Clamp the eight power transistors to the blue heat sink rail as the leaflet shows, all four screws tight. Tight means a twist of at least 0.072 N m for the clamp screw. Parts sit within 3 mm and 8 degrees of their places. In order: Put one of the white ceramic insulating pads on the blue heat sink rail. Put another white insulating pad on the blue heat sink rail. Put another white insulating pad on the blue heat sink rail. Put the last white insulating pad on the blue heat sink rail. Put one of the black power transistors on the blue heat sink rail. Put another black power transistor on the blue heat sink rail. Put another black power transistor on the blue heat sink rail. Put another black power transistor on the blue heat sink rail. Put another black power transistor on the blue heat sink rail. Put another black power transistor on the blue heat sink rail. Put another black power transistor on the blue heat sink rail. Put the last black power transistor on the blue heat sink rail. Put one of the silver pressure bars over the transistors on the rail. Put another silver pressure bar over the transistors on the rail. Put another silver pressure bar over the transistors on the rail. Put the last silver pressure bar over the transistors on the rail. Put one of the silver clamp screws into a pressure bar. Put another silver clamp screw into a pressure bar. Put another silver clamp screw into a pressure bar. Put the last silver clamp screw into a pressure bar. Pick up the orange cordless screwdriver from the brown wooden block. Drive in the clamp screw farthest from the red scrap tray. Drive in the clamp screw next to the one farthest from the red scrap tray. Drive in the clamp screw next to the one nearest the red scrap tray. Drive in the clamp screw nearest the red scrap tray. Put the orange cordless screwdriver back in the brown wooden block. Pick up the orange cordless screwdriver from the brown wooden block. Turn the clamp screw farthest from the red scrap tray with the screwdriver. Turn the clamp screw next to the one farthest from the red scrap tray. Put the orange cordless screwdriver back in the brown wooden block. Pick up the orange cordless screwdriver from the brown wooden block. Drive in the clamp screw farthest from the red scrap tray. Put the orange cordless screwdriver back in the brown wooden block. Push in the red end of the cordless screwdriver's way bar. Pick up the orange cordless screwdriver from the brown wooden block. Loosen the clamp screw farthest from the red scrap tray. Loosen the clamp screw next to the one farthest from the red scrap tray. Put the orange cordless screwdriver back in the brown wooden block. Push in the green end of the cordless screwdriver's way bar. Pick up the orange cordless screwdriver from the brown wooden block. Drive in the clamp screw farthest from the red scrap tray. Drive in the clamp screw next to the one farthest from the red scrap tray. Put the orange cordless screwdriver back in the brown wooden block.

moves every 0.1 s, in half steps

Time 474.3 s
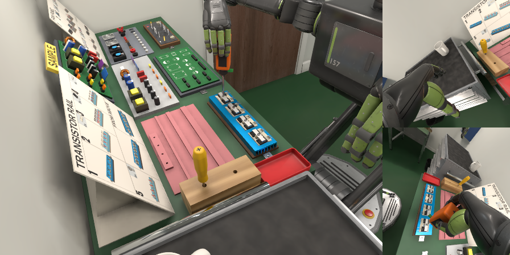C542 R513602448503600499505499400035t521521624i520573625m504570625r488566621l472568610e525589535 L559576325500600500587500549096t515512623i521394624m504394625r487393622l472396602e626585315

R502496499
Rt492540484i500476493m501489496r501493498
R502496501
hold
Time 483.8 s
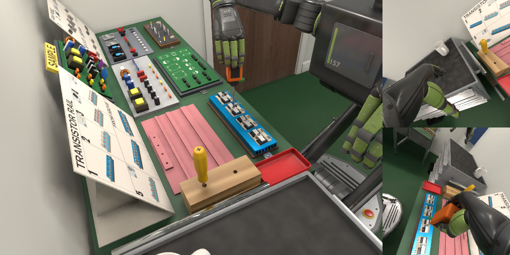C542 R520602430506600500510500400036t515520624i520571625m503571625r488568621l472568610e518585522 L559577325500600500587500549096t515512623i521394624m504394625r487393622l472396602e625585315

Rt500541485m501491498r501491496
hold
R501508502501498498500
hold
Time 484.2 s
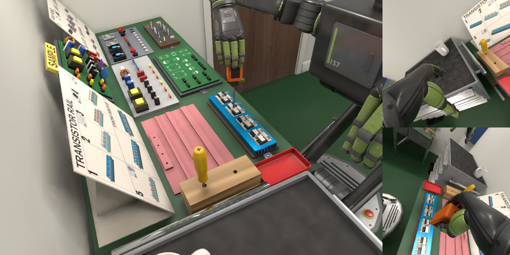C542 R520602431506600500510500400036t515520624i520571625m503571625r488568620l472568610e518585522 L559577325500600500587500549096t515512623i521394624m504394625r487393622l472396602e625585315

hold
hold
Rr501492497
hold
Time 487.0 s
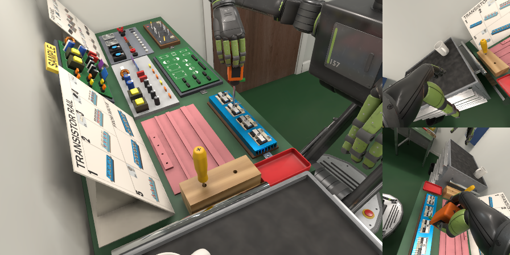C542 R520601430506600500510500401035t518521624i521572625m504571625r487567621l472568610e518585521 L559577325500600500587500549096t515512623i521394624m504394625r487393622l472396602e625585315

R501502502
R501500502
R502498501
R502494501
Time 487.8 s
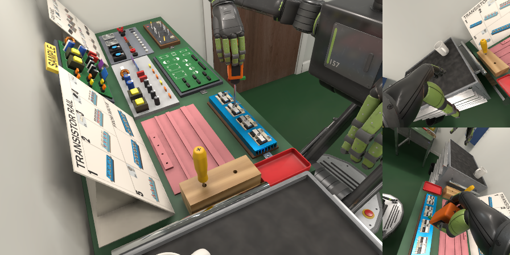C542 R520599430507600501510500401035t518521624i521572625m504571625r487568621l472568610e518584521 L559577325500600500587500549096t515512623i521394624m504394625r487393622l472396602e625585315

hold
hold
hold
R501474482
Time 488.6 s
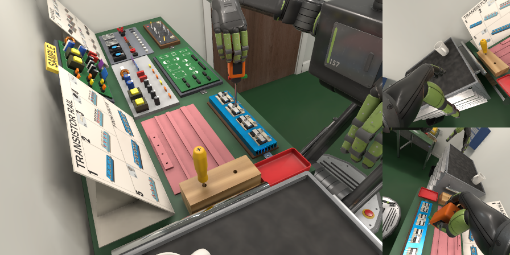C542 R519590416506600501516500401035t518521624i521572625m504571625r487568621l472568610e514577505 L559576325500600500587500549096t515512623i521394624m504394625r487393622l472396602e626585315

R496482396498482499500
R492488395498482501500
R492488395498484501500
R495492394498484501500e516486384
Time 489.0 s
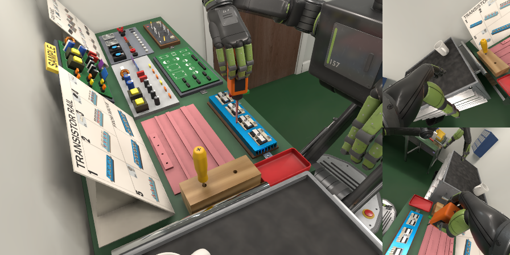C542 R517588392507600502529500404035t518521624i521572625m504571625r487567621l472568610e513574480 L559577325500600500587500549096t515512623i521394624m504394625r487393622l472396602e626585315

R495498394498482501500e527488383
R490502401498484501500e537492384
R486506408498486501500e548496383
R484512422499490502500e555498395
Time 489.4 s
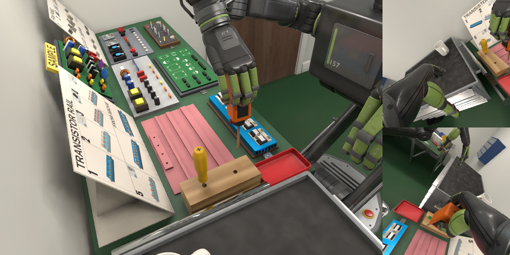C542 R515589370507600502540499408035t518521624i521572625m504571625r487567621l472568610e521572454 L559577324500600500587500549096t515512623i521394624m504394625r487393622l472396602e626585315

R487520440e553500416
R490516465e537500448
R495504490e519500479
hold
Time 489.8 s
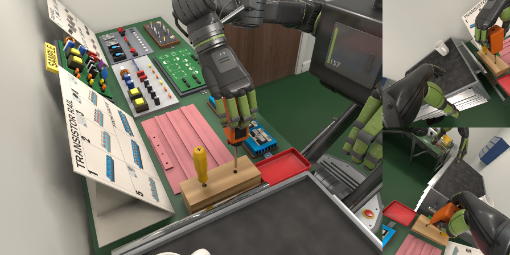C542 R512592360506600502542499409035t518521624i521572625m504571625r487567621l472568610e528572442 L559577324500600500587500549096t515512623i521394624m504394625r487393622l472396602e626585315

hold
hold
hold
hold
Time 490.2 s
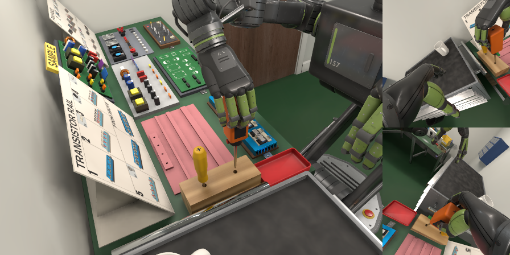C542 R512592360506600502542499409035t518521624i521572625m504571625r487567621l472568610e528572442 L559577325500600500587500549096t515512623i521394624m504394625r487393622l472396602e625585315

Rt503540484r501495499
hold
hold
R499504502
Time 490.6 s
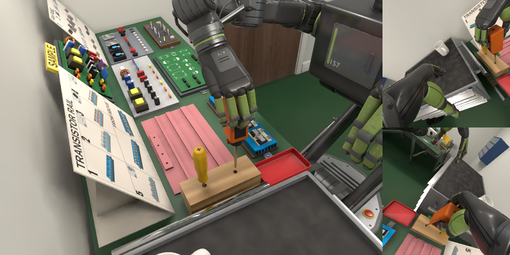C542 R512592360506600502542499409035t518521624i521572625m504571625r487567622l472568610e528572442 L559577325500600500587500549096t515512623i521394624m504394625r487393622l472396602e626585315

R498512499
R500514500
R501516502
R502536507498500499500
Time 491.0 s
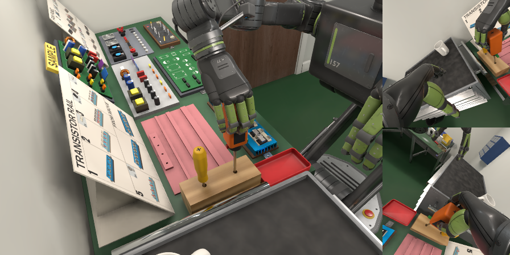C542 R512596360506600502542499409035t518521624i521572625m504571625r487567622l472568610e527574442 L559577324500600500587500549096t515512623i521394624m504394625r487393622l472396602e626585315

R502556509
R500552508
R501538502
R502528501e494514506
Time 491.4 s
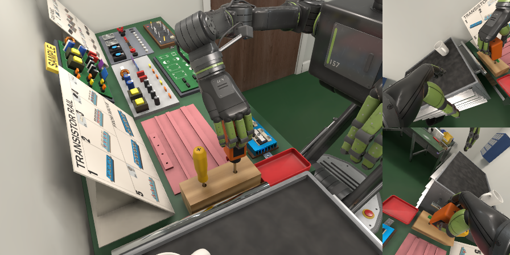C542 R512608360506600501542499409035t518521624i521572625m504571625r487567622l472568610e521582447 L559577325500600500587500549096t515512623i521394624m504394625r487393622l472396602e625585315

R502524501e496510505
R501512502
hold
hold
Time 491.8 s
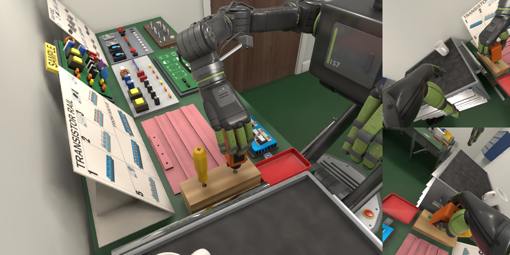C542 R512611360506600501542499409035t519521624i521572625m504571625r487567622l472568610e520583448 L559577325500600500587500549096t515512623i521394624m504394625r487393622l472396602e626585315

hold
Rt501522494i499488497m500494498r500497499
Rt501500500i500499500m500499500r500499500
R501490502t500498500i500502500m500502500r500502500l500502500
R503482503t499496500i500504500m500504500r500505500l500505500
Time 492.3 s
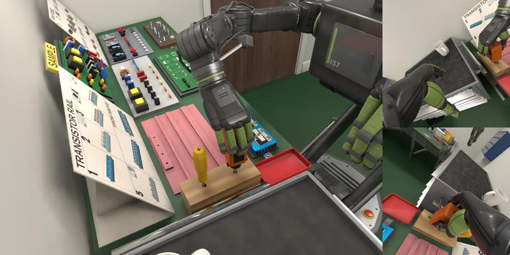C542 R512611360506600501542499409039t519518624i521574626m504572626r487567622l472569610e520583448 L559577325500600500587500549096t515512623i521394624m504394625r487393622l472396602e626585315

R503462503t498491500i500510500m500511500r500514500l500515500
R505444506498500501500t497479500i500520500m500520500r500521500l500521499
R510428509496500505500t497484500i500515500m500516500l501517498
R515426513495502511500t498492499i500507499r500512500
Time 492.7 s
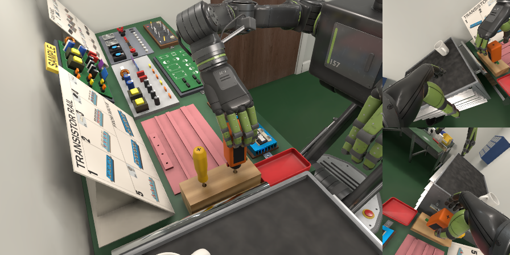C542 R513600360505600500542498409075t516501625i521592626m504590626r487588622l472591609e522577447 L559577324500600500587500549096t515512623i521394624m504394625r487393622l472396602e626585315

R529444521490502520500t499500500l500504499e487466544
R541470529486502527500e474472572
R546488535485500529500
R550496536482500530500l500501500
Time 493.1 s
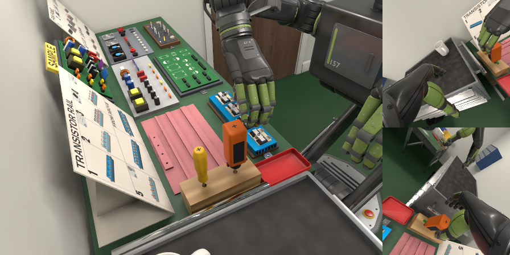C542 R520592365486599491541497409076t515501624i521592625m504593626r487593622l472594607e518571461 L559577325500600500587500549096t515512623i521394624m504394625r487393622l472396602e625585315

R550508534482502530500
R550518534484502531500
R547526531484500531500e498480549
R548528527482500530500
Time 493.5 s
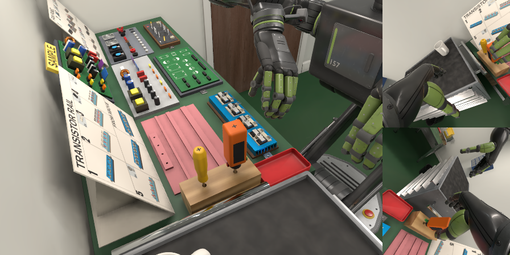C542 R529595371463590479541496409076t515501624i521592625m504593626r487593622l472593608e516567474 L559577325500600500587500549096t515512623i521394624m504394625r487393622l472396602e625585315

R543536523483500528500
R536540519486500527500
R522526511490500518500
R509508505
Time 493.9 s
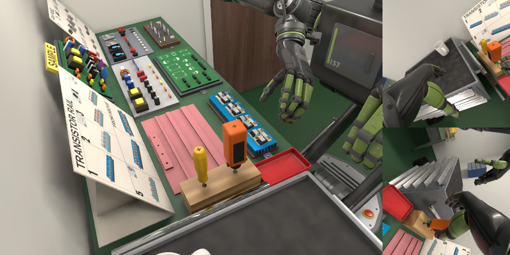C542 R536602374446579470542494409076t515501625i521592625m504593626r487593622l472593608e517565478 L559577325500600500587500549096t515512623i521394624m504394625r487393622l472396602e625585315

hold
hold
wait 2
Rt503502500i500503500
Rt528518500i501515497m500509500r500503500
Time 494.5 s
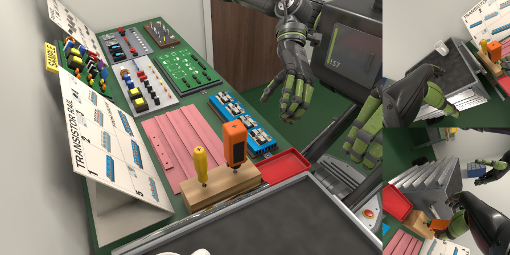C542 R536602374446579470542494409076t516502625i521593625m504593626r487593622l472593608e517565478 L559577325500600500587500549096t515512623i521394624m504394625r487393622l472396602e625585315

Rt552544489i503529490m500529497r500512498l498505498
Rt551567470i504537481m500542490r498534490l494513494
Rt520576455i504531480m501542482r496541482l490523484
Rt490560461m501527484l491523482
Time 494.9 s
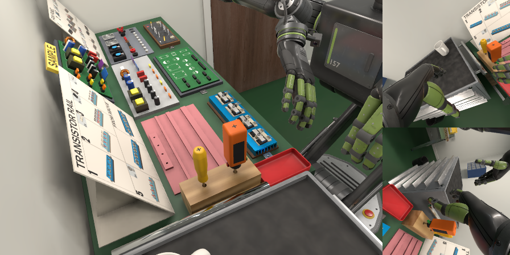C542 R536602374446579470542494409051t576569597i525633607m504636616r485627613l467606601e517565478 L559577325500600500587500549096t515512623i521394624m504394625r487393622l472396602e625585315

Rt482534477i501508492m500513489l494515487
Rt491511492i500503497m500506495r499507493l497508491
Rt496497504i494483514m499485510r500498501l499502497
Rt494482512i491450528m499437519r501464517l501485511
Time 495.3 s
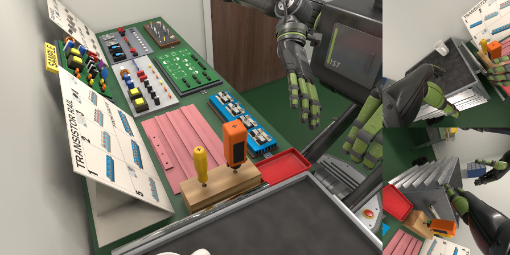C542 R536602374446579470542494409026t560600576i525637604m504646609r483640602l461621587e517565478 L559577325500600500587500549096t515512623i521394624m504394625r487393622l472396602e625585315

Rt485468513i492421523m501403490r505416506l508444515
Rt473458504i497430508m503419455r507410463l515422487
Rt471463495i500462498m501462453r505445447l513440460
Rt480476493i500490498m501492476l511477460
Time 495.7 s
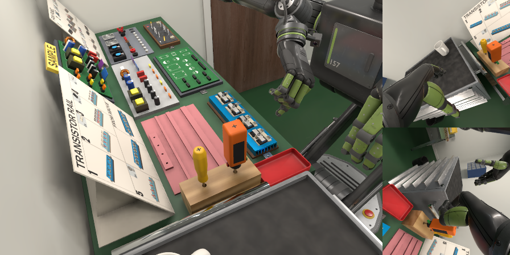C542 R536602374446579470542494409000t533558586i517554626m506544581r490541578l475541579e517565478 L559577325500600500587500549096t515512623i521394624m504394625r487393622l472396602e625585315

Rt489487497i500496499m500499494
Rt495496497i500497499m500499498r500500497
R499510502499500502500t498498499m500500499
R499532498498500506500t498499497
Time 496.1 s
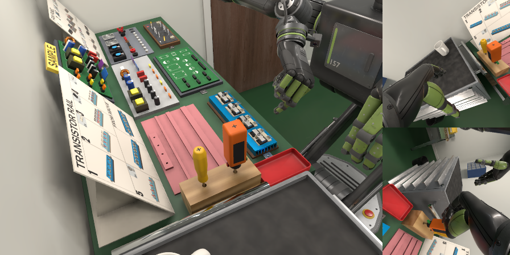C542 R536603374446578470542494409000t523545583i517549625m506543575r490540566l478538560e517566477 L559577325500600500587500549096t515512623i521394624m504394625r487393622l472396602e625585315

R492556491496500507500i500499500
R481572482495498511500e487538479
R470580474495498511500
R461578471495500511500
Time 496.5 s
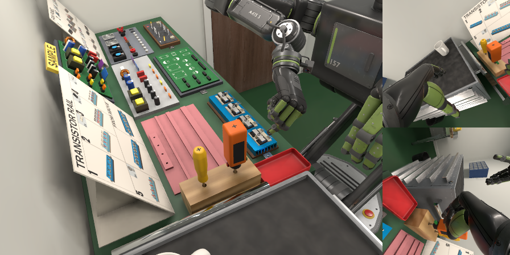C542 R532618370441573467543494410000t521544580i517547624m506544575r490540566l478538560e514574473 L559577325500600500587500549096t515512623i521394624m504394625r487393622l472396602e625585315

R458564473496500507500
R461544478
R471526485
hold
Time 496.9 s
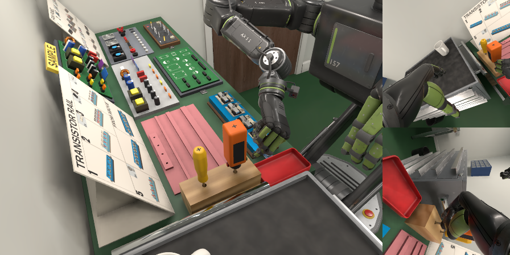C542 R524629364438571466543494410000t521544580i517547624m506544575r490540566l478538560e512583470 L559577325500600500587500549096t515512623i521394624m504394625r487393622l472396602e626585315

hold
hold
hold
hold
R499498502
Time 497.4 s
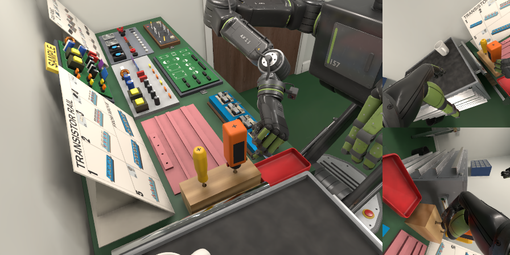C542 R523629364438571466543494410000t521544580i517547624m506544575r490540566l478538560e512583471 L559577325500600500587500549096t515512623i521394624m504394625r487393622l472396602e626585315

hold
R499496502
hold
hold
hold
